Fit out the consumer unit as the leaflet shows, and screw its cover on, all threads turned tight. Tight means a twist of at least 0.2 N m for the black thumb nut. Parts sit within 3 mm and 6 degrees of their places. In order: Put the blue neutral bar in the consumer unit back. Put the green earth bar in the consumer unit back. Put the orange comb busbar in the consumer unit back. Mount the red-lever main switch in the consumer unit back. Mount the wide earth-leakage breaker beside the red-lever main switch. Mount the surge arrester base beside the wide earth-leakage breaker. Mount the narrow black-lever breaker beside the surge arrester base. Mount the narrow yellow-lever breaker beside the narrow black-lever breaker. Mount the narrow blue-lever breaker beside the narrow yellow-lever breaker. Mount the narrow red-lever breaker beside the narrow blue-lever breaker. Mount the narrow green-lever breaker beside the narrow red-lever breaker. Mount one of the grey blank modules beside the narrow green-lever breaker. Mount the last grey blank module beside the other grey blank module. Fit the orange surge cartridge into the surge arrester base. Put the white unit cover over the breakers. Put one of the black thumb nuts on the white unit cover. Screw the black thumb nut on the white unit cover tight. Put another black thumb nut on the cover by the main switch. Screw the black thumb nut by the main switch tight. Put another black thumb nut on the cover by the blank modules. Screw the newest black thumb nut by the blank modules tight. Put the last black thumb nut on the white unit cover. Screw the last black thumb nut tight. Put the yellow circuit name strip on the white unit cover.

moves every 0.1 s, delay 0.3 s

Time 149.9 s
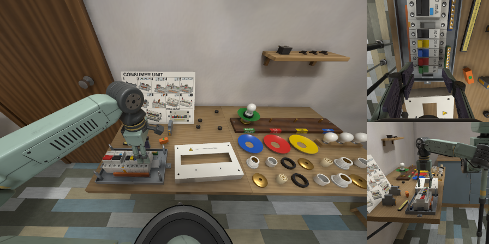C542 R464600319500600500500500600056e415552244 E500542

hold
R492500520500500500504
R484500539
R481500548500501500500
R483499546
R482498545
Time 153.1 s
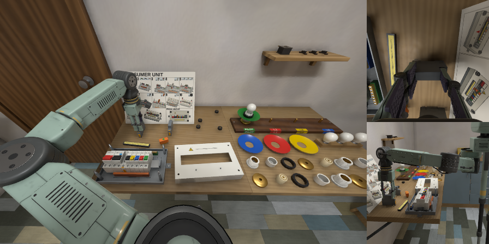C542 R441613370500600500502500600044e420561283 E500542

R501486499
R501471499
R500461497
R500460496
R500458495
R501461493
R509474481
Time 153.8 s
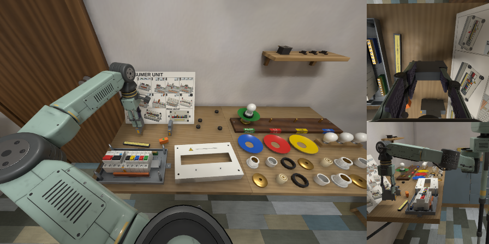C542 R442600369500600501502499600044e422554282 E500542

R518491469
R522499462
R523500460
R522500461499499499500
R521500462e495495473
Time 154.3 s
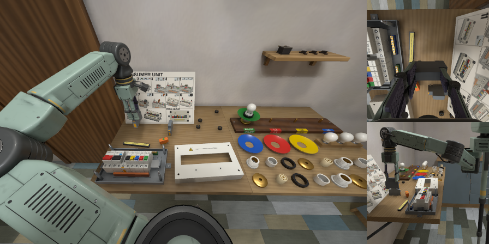C542 R448587357499600501502499600044e421548273 E500542

R522500461
R522500461
R522501461
R522501461
R523500460
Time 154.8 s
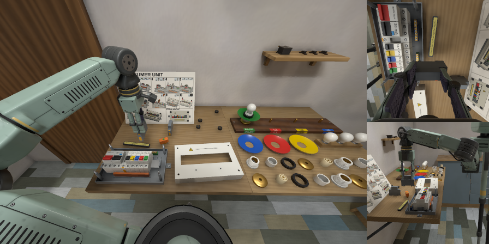C542 R458587339499600501501499600044e418546259 E500542

R521501463
R513510476
R503518491
R497523499e497509496
R496522500
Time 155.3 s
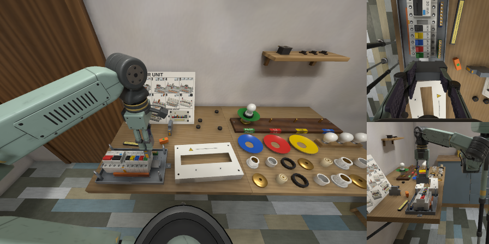C542 R469587319499600501501499600044e417546247 E500542

R498520500
R499519500
R500518500
R500517500
R500510500
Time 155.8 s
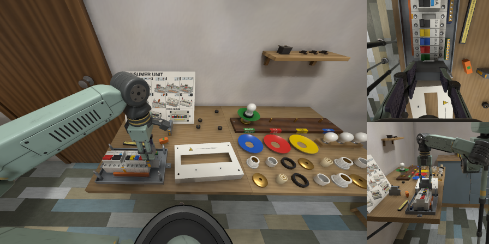C542 R469598319500600500501500600044e416550246 E500542

hold
hold
R500500500
R500502501
R500506501
R499509501
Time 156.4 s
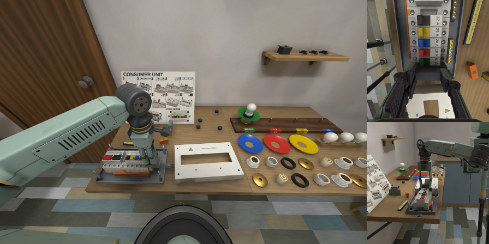C542 R469604319500600500501500600044e415552246 E500542

R498508501500499500500
hold
R499502501
R500503501
R500504501
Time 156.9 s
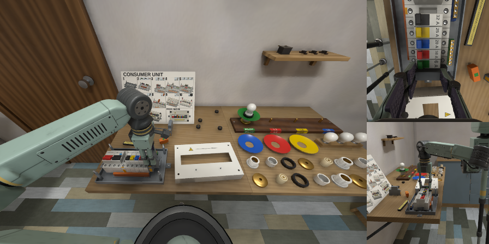C542 R468607319500600500500500600044e415554247 E500542

R500505501
R500506501
R500508501
R500507501
R500507500
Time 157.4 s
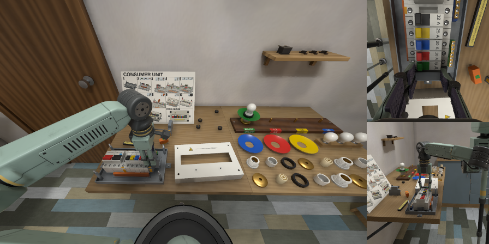C542 R468609319500600500500500600044e414555247 E500542

R501508500
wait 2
R501502500
R501498500
R501497500
hold
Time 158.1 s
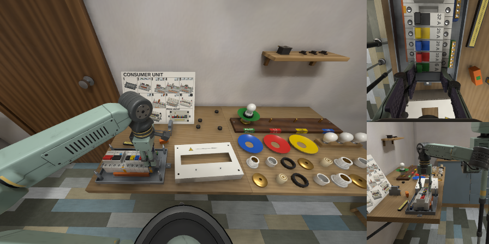C542 R468609319500600500500500600044e414555247 E500542

hold
R501497500500500500515
R501497500500500500512
hold
R500500500
R500491500
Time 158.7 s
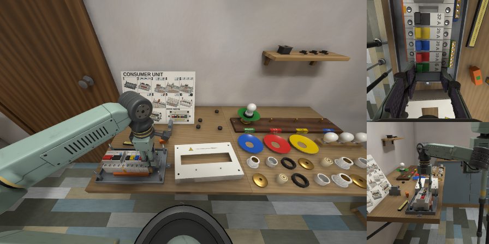C542 R468608319500600501500499600050e414554247 E500542

R499474500
R499472500
R500485500
hold
hold
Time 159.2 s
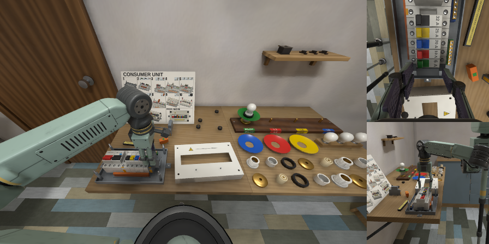C542 R468600319500600501500499600056e415551246 E500542

hold
R505500520500501500505
R510500540
R513499550500502500500
R512497550500502500496
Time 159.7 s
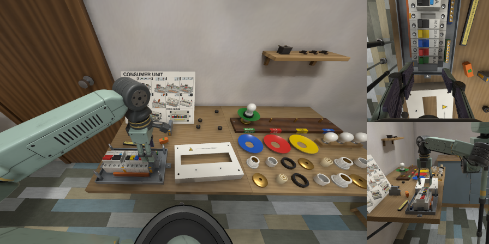C542 R468599320500600500500500600056e416550250 E500542

R512497549
R513500549501501500500
R514500550501502500500
R515499550501502500500
R514499550501502500500
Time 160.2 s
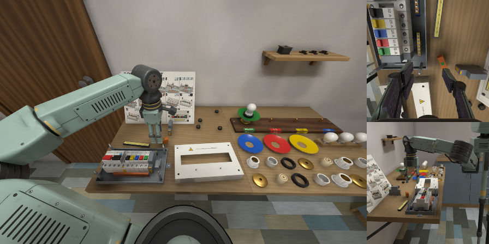C542 R474598345500600499502501600058e422548276 E500542

R513501548
R509510534
R506520519
R502528507e499509504
R500530502
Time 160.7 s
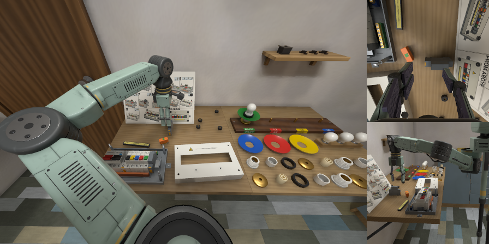C542 R481599371501600499505501600058e432549297 E500542

R500524500
R500516499
R500507499
hold
hold
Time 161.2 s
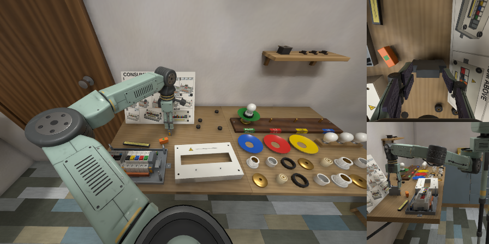C542 R482612373500600500505500600058e431554299 E500542

R499500501500501500460
R499500501500501500460
R500500501500500500460
R500500500500499500460
R500500500500500500490
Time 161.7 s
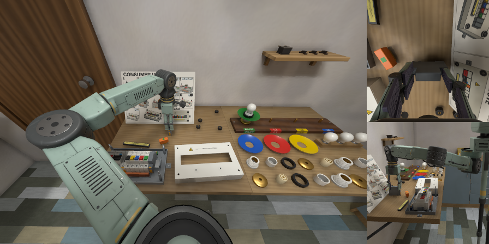C542 R482613374500600500506500600048e431554299 E500542

R500500500500500500490
R500500500500500500490
hold
hold
R500486500
R500471500
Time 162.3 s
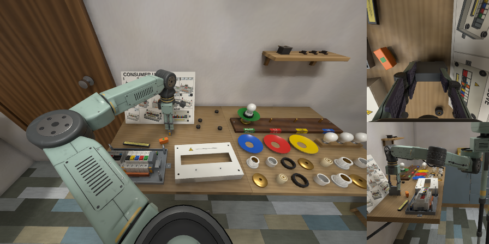C542 R482613374500600500506500600044e431554299 E500542

R500462498
R501460496
R500459495
R500461492
R497475476
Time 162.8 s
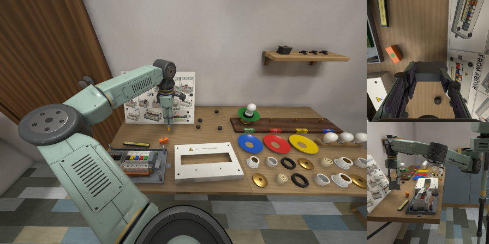C542 R482599373501600500506500600044e433548297 E500542

R494491459500499501500
R492498450500498500500
R492499448
R493499450499499500500
R492499449499498500500
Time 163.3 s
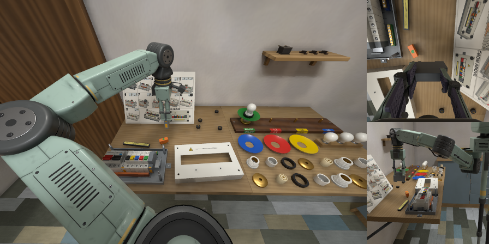C542 R480588358500600501504499600044e428542285 E500542

R492500449
R491501450
R492501451498498500500
R492502453e492505457
R494508471
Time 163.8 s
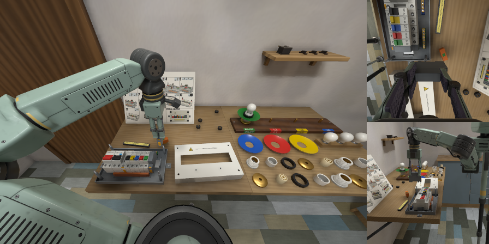C542 R476587328500600501502499600044e420543262 E500542

R496516490
R497521500
R497521500
R498519499
R500518500
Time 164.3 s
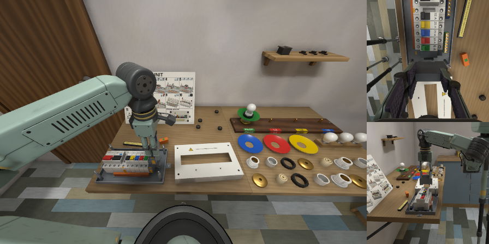C542 R473594319500600500501500600044e417547250 E500542

R500518501
R499518500
R499510499
R500503500
hold
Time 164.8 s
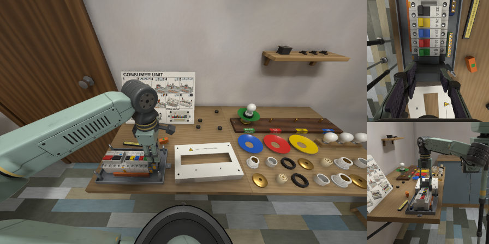C542 R473604318500600500501500600044e415552250 E500542

hold
R500500501
R500502501
R500508501
R500512500
R499510500
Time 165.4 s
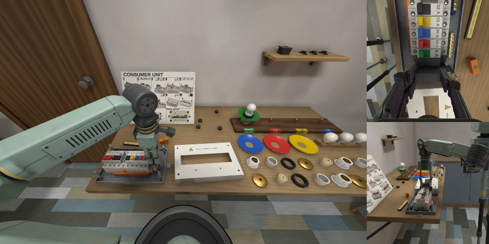C542 R473604319500600500501500600044e415553250 E500542

R499505501
R500503501
R501502501
R501504501
R501505501
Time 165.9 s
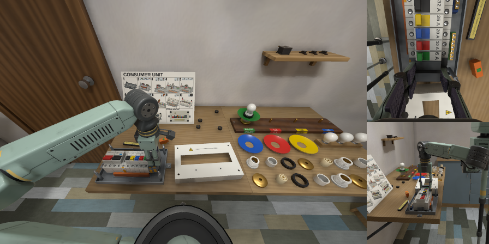C542 R472608319500600500501500600044e414554250 E500542

R501506501501500499500
R501507501
R501506501
R501507501
hold
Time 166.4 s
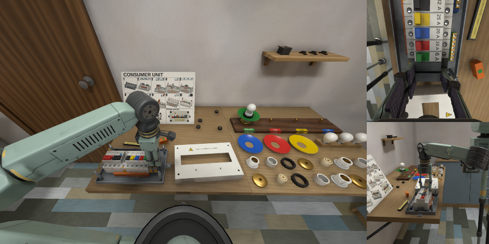C542 R472610319499600500500500600044e414555251 E500542

hold
R501502502
R501497502
R501496502
hold
hold
